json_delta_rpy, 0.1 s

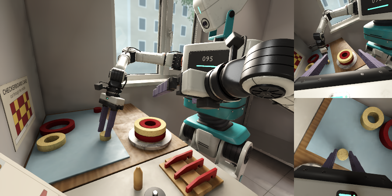R 552 -225 896, 31 4 -95, 13 -99 0, 49. L 419 60 1102, -34 -86 -38, -88 43 -19, 128. Base. Camera 752 323 1209, -61 -75 -26, -78 62 2

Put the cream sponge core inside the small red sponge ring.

{"right": {"position": {"x": 0.1, "y": 0.0, "z": 3.0}, "grip": 0.36}}
